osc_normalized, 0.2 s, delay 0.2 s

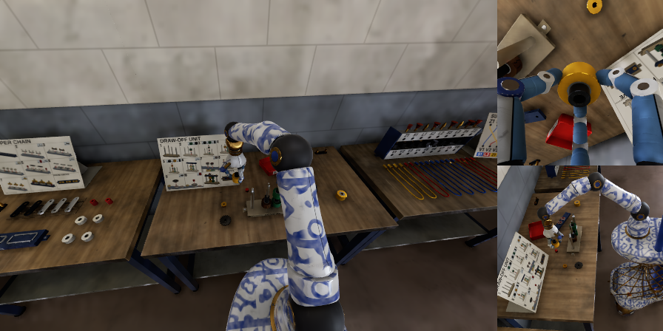R 588 157 1027, -1 0 -100, 93 36 -1, 43, tips 0 -32 146, 25 15 146, -24 14 146. Base. Camera 23 145 1621, 73 -6 -68, -8 -100 0

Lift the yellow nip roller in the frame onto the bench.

[0.025, 0.038, -0.175, 0.000, 0.000, 0.000, 0.59, 0.000, 0.000, 0.000, 0.000, 0.000, 0.000, 0.000, 0.000, 0.000, 0.000, 0.000, 0.000]
